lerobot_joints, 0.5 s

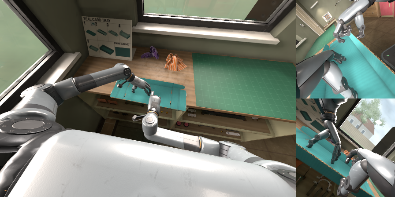R joints 19 25 -81 106 -46 -86 95, 426 30 846, 50 -3 -86, 86 -5 51, 30, tips 18 14 108, 27 77 109, 6 44 75, -13 40 67. L joints 35 56 -53 102 92 -55 -52, 500 131 817, -1 -3 -100, -4 100 -3, 96, tips 18 10 121, 29 -106 123, 6 -108 124, -18 -107 121. Torso joints 685. Base. Head 10 60. Camera 111 10 1423, 49 9 -86, 17 -98 0
{"right_j1.pos": 18.8, "right_j2.pos": 24.9, "right_j3.pos": -81.3, "right_j4.pos": 105.8, "right_j5.pos": -45.8, "right_j6.pos": -85.6, "right_j7.pos": 95.3, "right_grip.pos": 31, "right_thumb_x.pos": 18.0, "right_thumb_y.pos": 13.7, "right_thumb_z.pos": 108.1, "right_index_x.pos": 26.7, "right_index_y.pos": 77.0, "right_index_z.pos": 109.1, "right_middle_x.pos": 5.6, "right_middle_y.pos": 43.6, "right_middle_z.pos": 75.1, "right_ring_x.pos": -13.1, "right_ring_y.pos": 40.1, "right_ring_z.pos": 66.9, "left_j1.pos": 34.9, "left_j2.pos": 55.7, "left_j3.pos": -52.6, "left_j4.pos": 102.0, "left_j5.pos": 92.0, "left_j6.pos": -54.8, "left_j7.pos": -51.7, "left_grip.pos": 100, "left_thumb_x.pos": 18.0, "left_thumb_y.pos": 9.5, "left_thumb_z.pos": 121.5, "left_index_x.pos": 29.1, "left_index_y.pos": -106.0, "left_index_z.pos": 123.5, "left_middle_x.pos": 5.6, "left_middle_y.pos": -108.5, "left_middle_z.pos": 124.4, "left_ring_x.pos": -18.0, "left_ring_y.pos": -107.0, "left_ring_z.pos": 121.0, "t1.pos": 684.6, "forward.pos": 0.0, "left.pos": 0.0, "turn_left.pos": 0.0, "pan.pos": 10.0, "tilt.pos": 60.1}

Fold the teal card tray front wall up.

{"right_j1.pos": 20.3, "right_j2.pos": 24.9, "right_j3.pos": -78.6, "right_j4.pos": 104.7, "right_j5.pos": -42.9, "right_j6.pos": -83.4, "right_j7.pos": 94.0, "right_grip.pos": 27, "right_thumb_x.pos": 17.1, "right_thumb_y.pos": 15.7, "right_thumb_z.pos": 105.1, "right_index_x.pos": 26.4, "right_index_y.pos": 77.0, "right_index_z.pos": 108.9, "right_middle_x.pos": 5.6, "right_middle_y.pos": 43.6, "right_middle_z.pos": 75.2, "right_ring_x.pos": -13.1, "right_ring_y.pos": 40.1, "right_ring_z.pos": 67.0, "left_j1.pos": 34.8, "left_j2.pos": 54.1, "left_j3.pos": -54.0, "left_j4.pos": 99.2, "left_j5.pos": 91.9, "left_j6.pos": -55.5, "left_j7.pos": -53.1, "left_grip.pos": 89, "left_thumb_x.pos": 17.2, "left_thumb_y.pos": 7.8, "left_thumb_z.pos": 122.1, "left_index_x.pos": 29.1, "left_index_y.pos": -106.0, "left_index_z.pos": 123.5, "left_middle_x.pos": 5.6, "left_middle_y.pos": -100.5, "left_middle_z.pos": 126.4, "left_ring_x.pos": -18.0, "left_ring_y.pos": -107.0, "left_ring_z.pos": 121.0, "t1.pos": 683.7, "forward.pos": 0.0, "left.pos": 0.0, "turn_left.pos": 0.0, "pan.pos": 9.9, "tilt.pos": 60.0}
